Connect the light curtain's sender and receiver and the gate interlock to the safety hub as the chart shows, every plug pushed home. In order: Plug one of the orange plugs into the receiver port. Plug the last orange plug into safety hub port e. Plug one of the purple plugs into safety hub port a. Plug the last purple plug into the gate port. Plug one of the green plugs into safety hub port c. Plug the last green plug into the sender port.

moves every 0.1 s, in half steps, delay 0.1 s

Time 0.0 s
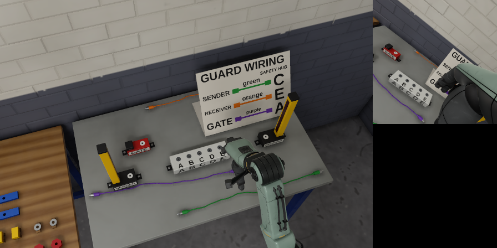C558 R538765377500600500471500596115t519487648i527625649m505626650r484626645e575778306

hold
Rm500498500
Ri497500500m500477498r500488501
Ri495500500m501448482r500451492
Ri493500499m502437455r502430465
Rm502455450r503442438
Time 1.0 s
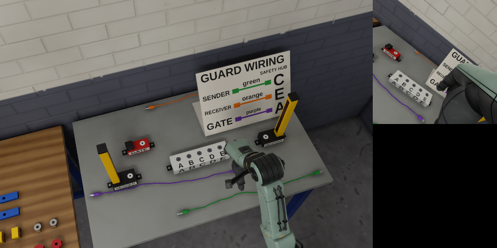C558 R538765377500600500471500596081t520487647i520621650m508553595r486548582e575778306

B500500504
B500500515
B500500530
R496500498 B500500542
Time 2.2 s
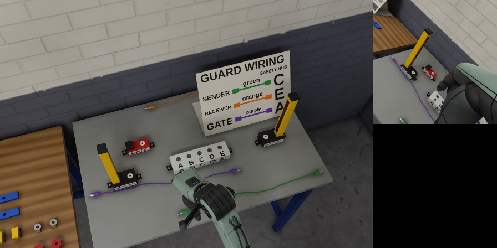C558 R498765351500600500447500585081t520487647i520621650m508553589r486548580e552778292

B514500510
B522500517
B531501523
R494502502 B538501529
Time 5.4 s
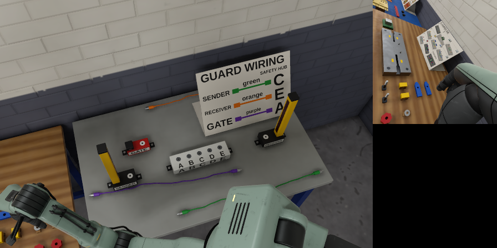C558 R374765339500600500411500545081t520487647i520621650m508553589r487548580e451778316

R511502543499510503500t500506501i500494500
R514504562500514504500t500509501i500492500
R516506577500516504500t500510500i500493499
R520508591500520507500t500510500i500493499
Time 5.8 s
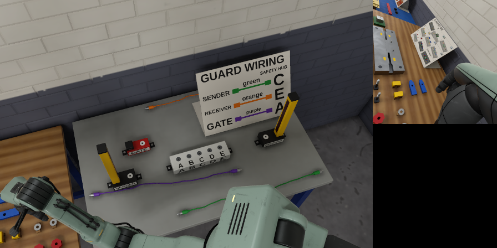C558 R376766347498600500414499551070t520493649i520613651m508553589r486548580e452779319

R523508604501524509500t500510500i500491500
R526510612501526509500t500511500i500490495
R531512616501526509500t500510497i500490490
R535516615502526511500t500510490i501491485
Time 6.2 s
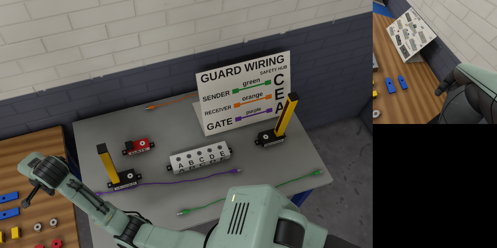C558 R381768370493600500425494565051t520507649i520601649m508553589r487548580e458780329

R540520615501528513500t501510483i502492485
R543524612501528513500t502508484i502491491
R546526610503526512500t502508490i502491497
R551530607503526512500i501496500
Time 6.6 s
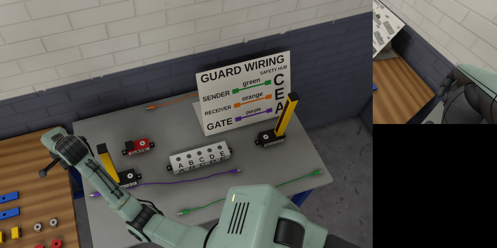C558 R390772396484599503440488579031t521521633i522588631m508553589r486548580e467783338

R557532604503526512500t500505499i500496500
R559536600503526512500t500506500
R561538596504526514500t500501501i501494498m500500499r500500498
R565540594504526514500t500499500i500499500m500500501r500500499
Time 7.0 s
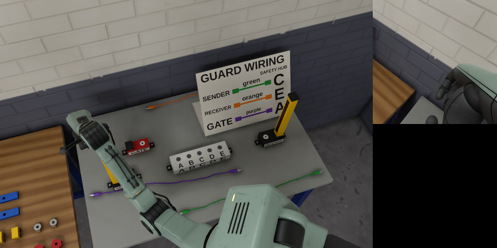C558 R402779419476597508459483589021t522528629i523582631m508553589r487548580e477787344

R568544592503526512500t500502499i500501500m500500501
R570546588504526510500t500506498i500496499m500500499
R573548584504524510500t501513495i502489495m500499496r500500497
R576550582503524512500t500501500i500502500m500499500r500500501
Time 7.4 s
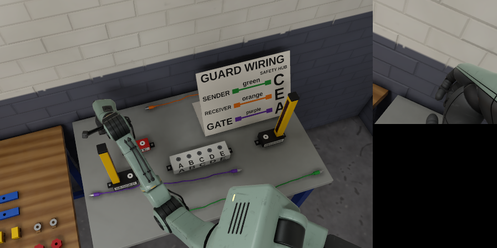C558 R417788440469594515479478595017t522531629i523580630m508553590r487548579e487791347

R578554578502524511500i499506502m500500502
R580556574502522511500
R583556571501522509500t500497501
R582558566501522509500
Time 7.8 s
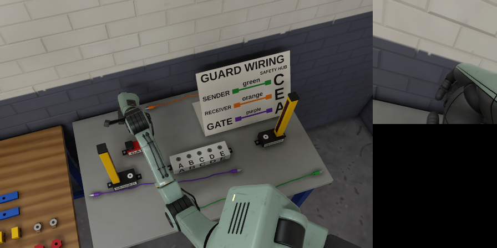C558 R434800458465591521497477597015t522532628i523581630m508552590r487548580e496793349

R583560563500522507500
R583562563499520506500
R581560564499520506500
R575560562495518503500
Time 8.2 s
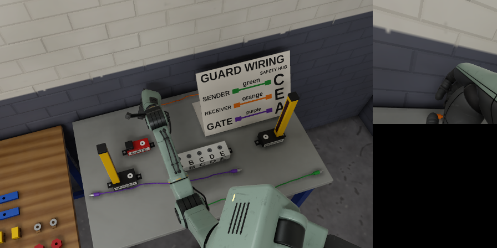C558 R453813473463589525514478597017t522531629i523581630m508552590r486548580e504794351

R564558556494516502500
R548554550491512501500
R530552540490508499500
R507542526492504498500
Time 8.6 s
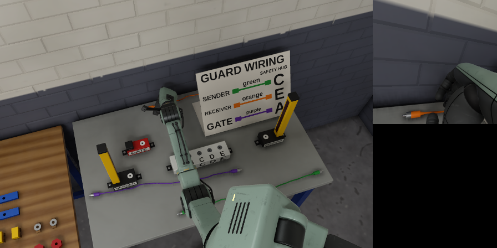C558 R468826485464590524526485595017t522531629i523581630m508552590r486548580e508789359

R491532513493502497500
R489516505496500498500
hold
hold
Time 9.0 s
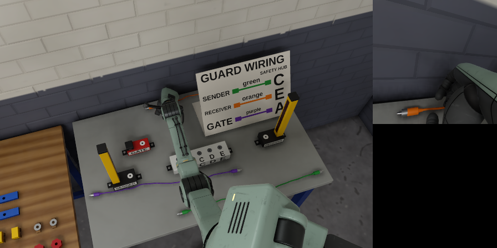C558 R469834489465591520527490596017t522531629i523581630m508552590r486548580e507783365

hold
R489506502
R481512503
R473514503
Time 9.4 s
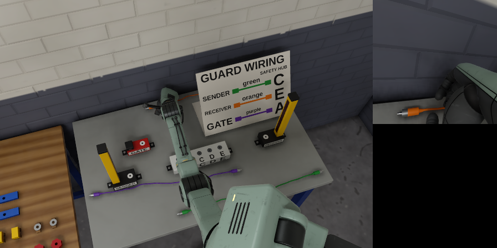C558 R468834490465591520527490596017t522531629i523581630m508552590r486548580e506783365

R469516503
R469516503
R472518501
R478518502500502500500
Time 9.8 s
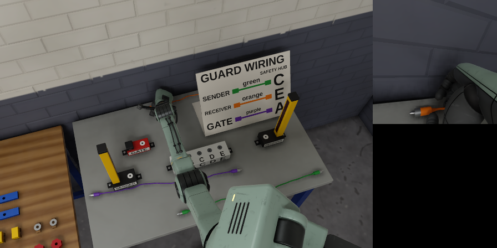C558 R461838490465592520527490596017t522531629i523581630m508552590r486548580e503779368

R482518502
R491516501
R497510499
R499508498
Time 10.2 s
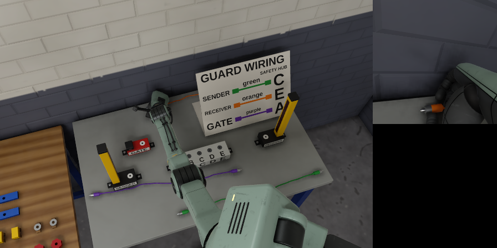C558 R458841491465592520528490595017t522531629i523581630m508552590r486548580e500775370

hold
R500508500
Rt499501501i500499500
Rt500504501i501495500
hold
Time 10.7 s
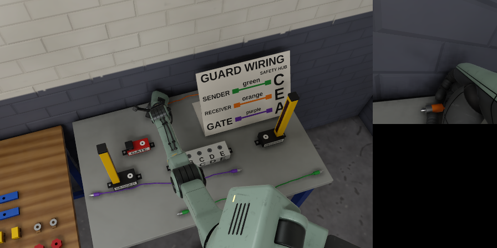C558 R457841491465591520528490595016t523532628i523581630m508552590r486548580e500775370

Ri500495500
Rt499502500i500495500
Ri500495500
Rt499502500i501495500
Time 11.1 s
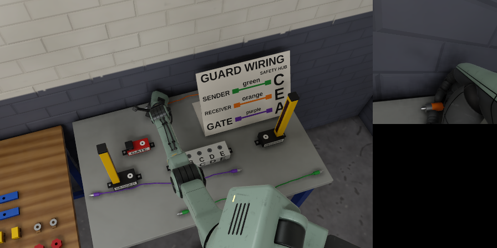C558 R457842491465592520528490595009t523536628i524575630m508552590r486548580e500775370

Rt499503501i501495500
Rt499503501i500498500
Rt499499501
Rt499501499i500498498m500500498r500500499
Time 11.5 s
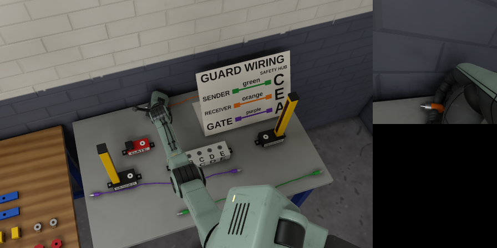C558 R457842491465591520528490595004t523538628i524570631m508552590r486548580e500775370

Rt500504498i501495497m500499496r500500496
Rt500505498i501494497
Rm500500496r500500496
Rt500506498i501494498m500500496r500500497
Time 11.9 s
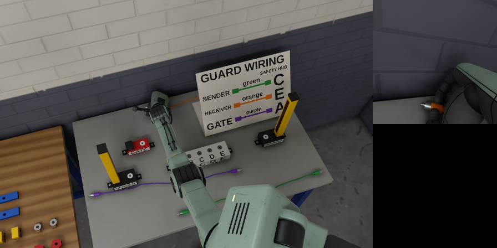C558 R457842491465592520528490595002t523539627i525568629m508552586r487548577e500775370

Rm500500496r500500497
Rt500507498m500500496r500501497
R502504499t500508497i501493497m500500496r500501497
R499496498t500510497i502492497m500500496r500501497
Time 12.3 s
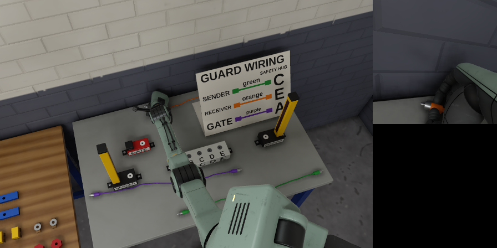C558 R457842491465591520528490595001t523539627i525568630m508552581r487548573e500775370

R499488498m500501497r500501497
R498478497506498501500t500509497m500501498r500501497
R496470493512498504500t499505498i500494498m500501498r500501498
R482452490517496504500i500495498m500501498r500502498
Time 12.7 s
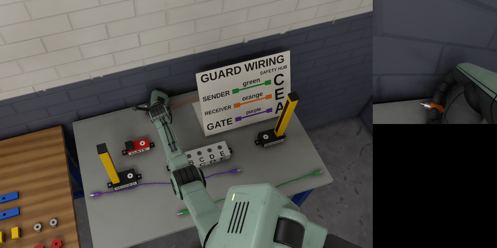C558 R457839491465591521527488595001t523540629i526568631m508553577r486550569e500777368

R464436485518492503500m500501499
R447426477519488500500t501506497i501494497
R435420473519486497500t501507496i501493496
R423416468518484495500t501508496i501492496
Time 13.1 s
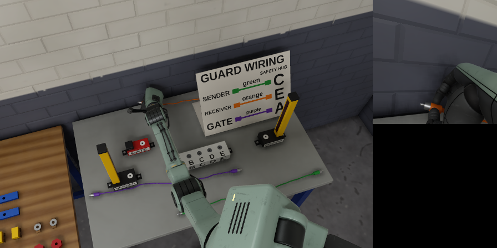C558 R450826488462587531522476594002t523540629i525568631m508554576r486552567e500785360

R416418465516482492500t500509495i501491495
R415418467516482492500t500510495i502490495
R416416468516482492500
R417412467516482492500t500509496i501492496
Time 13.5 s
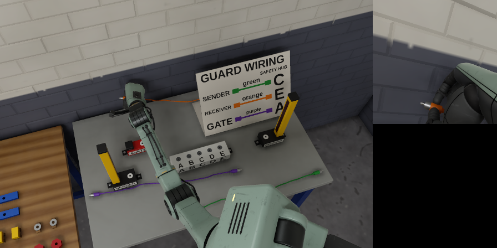C558 R432807481462584538508462592001t523540628i524568631m508554576r486552567e494787356

R422410467517482489500t500505497i501495497
R426408469517484489500t500504498i501496498
R427404471517486489500
R431402473519486488500
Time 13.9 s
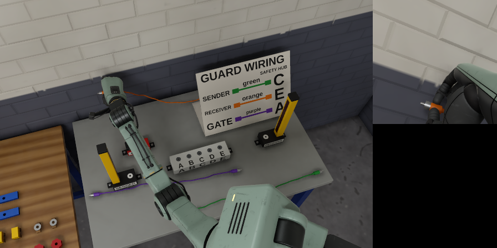C558 R414787474464582544493450586002t523540628i525568631m508554576r486552567e486783355

R435400473519486488500
R442396473519488488500
R452394473520490490500
R473408472519492493500
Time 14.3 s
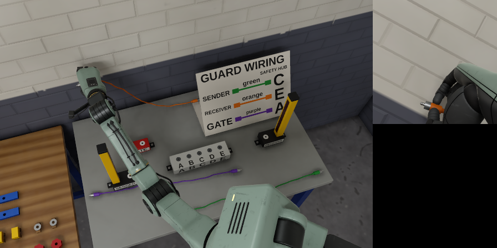C558 R399764469467578553479440577002t523540629i525568631m508554576r486552567e476776356

R500426474517496494500
R535450477516500495500
R565476480516504495500t500506497i501495498
R592502484515508490500t500507496i501494497
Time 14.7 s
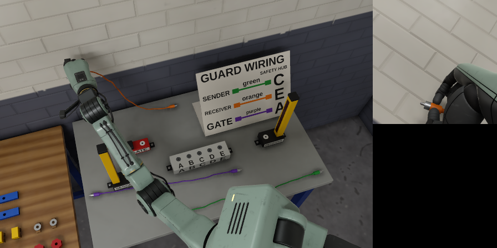C558 R399747463470573562473431567002t523540629i525568631m508554576r486552567e474775355

R607522486516512485500t500508496i501493497
R616534488514514481500t500509496i501492496
R615538491510514479500t501510495i502491495
R616540493509516477500
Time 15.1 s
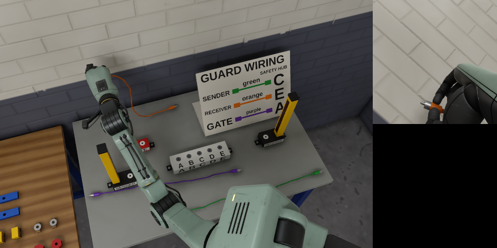C558 R422749460482567572471426561001t523540628i524568631m508554576r486552567e485788349

R616540493509516477500t501511495i502490495
R615540491507516477500
R615538491506518475500
R613538492504518473500
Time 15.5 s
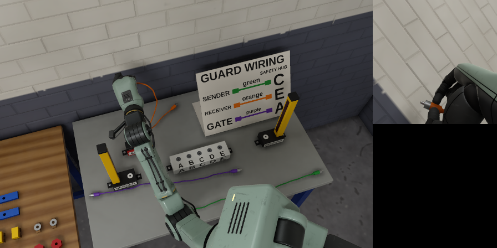C558 R448758458502563578465428560001t524541628i525567631m508554576r486552567e497798341

R614540494503520475500
R614540494501520476500
R614538494498520475500
R614538494497520473500
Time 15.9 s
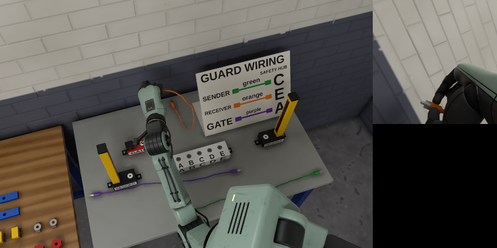C558 R475766455524559577460433563001t524541628i525567631m508554576r486552567e507805333

R616540493497522473500
R614538494496522474500
R613538495494522475500
R614538494492522477500
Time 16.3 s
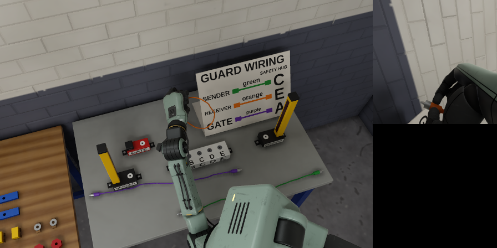C558 R501774453546554571458443571001t524541628i525567631m508554576r486552567e514809326

R614538494491522478500
R613536495491522478500
R613538495489522479500
R613538495487524480500
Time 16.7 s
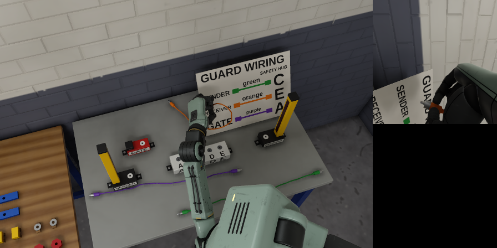C558 R528782451565548558461455581001t524541628i525567631m508554576r486552567e520811322

R613540495487524480500
R611542496487522483500
R611546496485520484500
R609552497483520485500
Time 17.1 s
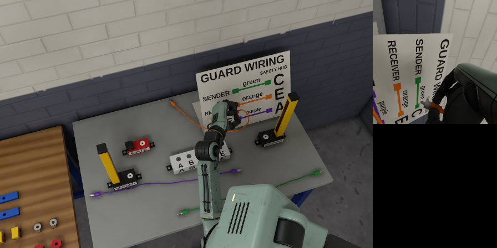C558 R554791449580543541470469590001t524541628i525568631m508554576r486552567e524811321

R602560497481520486500
R589568495481518488500
R573574496480514491500
R556570498481510493500t500511495i502489494
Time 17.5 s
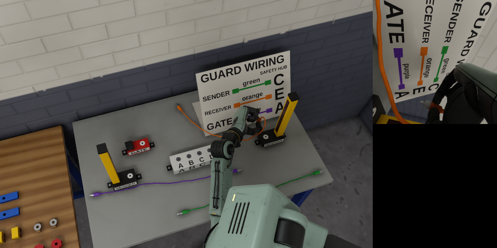C558 R577804446589538523482485597001t524541628i525568631m508554576r486552567e528811323

R540564500483506496500
R524554504487504499500
R515540502492502498500
R507522500
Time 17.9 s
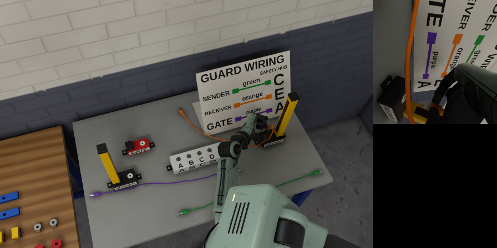C558 R587818446592537513487498599001t524541629i526567631m508554576r486552567e530810325

R500508500498500501500t499509496i500490495
Rt499506498i500493497
Rt499505498i500494497
hold
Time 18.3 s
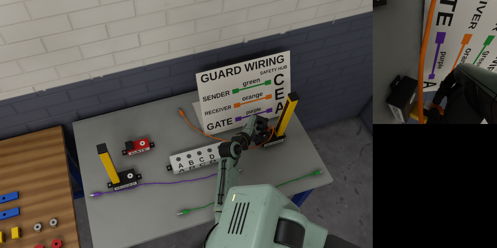C558 R588821446592537512488500599001t523540629i524567631m508554576r486552567e530810325

hold
hold
hold
hold
R499506498507500496500t500507497i501493496
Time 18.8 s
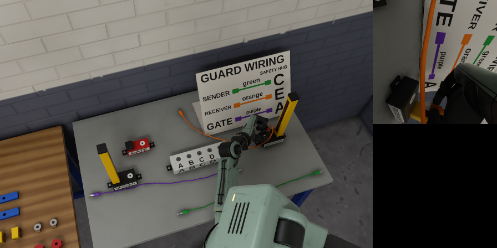C558 R588821446592538512487500599001t523540629i524567631m508554576r486552567e530810325

R496514498515500493500
R496518498513500494500t500508497i501492496
R497512499507500496500
R499510498t501509496i502491495
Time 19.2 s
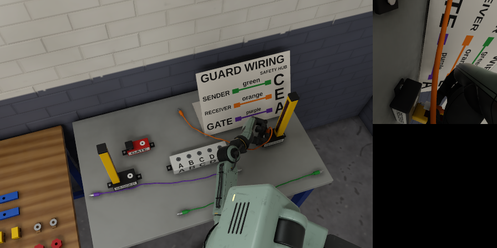C558 R587823446593533514488493599001t523540629i524567631m508554576r486552567e529811323

R500510500t500507497i501492496
R500508500
R500508500
R501508497
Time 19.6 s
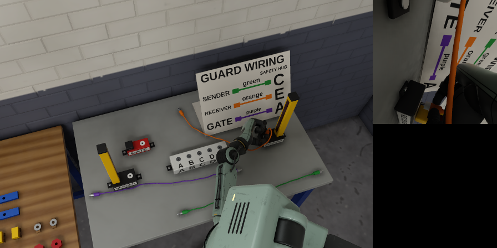C558 R587825446594532514488492599001t523540629i524567632m508554576r486552567e529811322

R502510499
R502510499t501509496i502491495
R502510499t502510495i502490494
R502508499500500500500t502511495i502488493
